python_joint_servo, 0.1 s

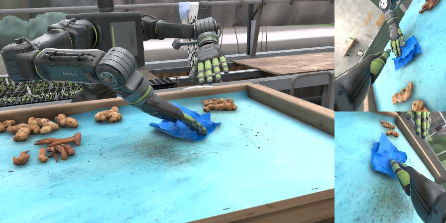R joints 71 68 -70 72 112 -69 -65, 516 -427 891, 5 -6 -100, 49 87 -2, 29, tips 56 104 74, 26 142 98, 4 155 100, -17 142 101, -40 123 85. L joints 86 2 -83 74 73 -44 -2, 542 -193 975, 28 -16 -95, -27 93 -24, 31, tips 54 -102 77, 26 -142 99, 4 -154 102, -17 -143 100, -39 -123 85. Torso joints 375. Camera 843 -971 1181, -48 82 -31, 87 49 -5
right.servo_j([1.239, 1.184, -1.224, 1.252, 1.958, -1.199, -1.137])
right.gripper.move(0.029)
right.move_thumb(0.056, 0.104, 0.074)
right.move_index(0.026, 0.142, 0.098)
right.move_middle(0.004, 0.155, 0.100)
right.move_ring(-0.017, 0.142, 0.101)
right.move_little(-0.040, 0.123, 0.085)
left.servo_j([1.496, 0.043, -1.441, 1.291, 1.266, -0.771, -0.030])
left.gripper.move(0.031)
left.move_thumb(0.054, -0.102, 0.077)
left.move_index(0.026, -0.142, 0.099)
left.move_middle(0.004, -0.154, 0.102)
left.move_ring(-0.017, -0.143, 0.100)
left.move_little(-0.039, -0.123, 0.085)
torso.move(0.375)

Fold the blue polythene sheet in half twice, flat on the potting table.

right.servo_j([1.243, 1.179, -1.232, 1.251, 1.947, -1.202, -1.131])
right.move_index(0.026, 0.142, 0.099)
right.move_middle(0.005, 0.154, 0.102)
right.move_ring(-0.017, 0.145, 0.097)
left.servo_j([1.442, 0.035, -1.417, 1.309, 1.175, -0.630, -0.023])
left.gripper.move(0.030)
left.move_thumb(0.054, -0.102, 0.078)
left.move_index(0.026, -0.144, 0.096)
left.move_ring(-0.018, -0.143, 0.099)
left.move_little(-0.039, -0.122, 0.086)
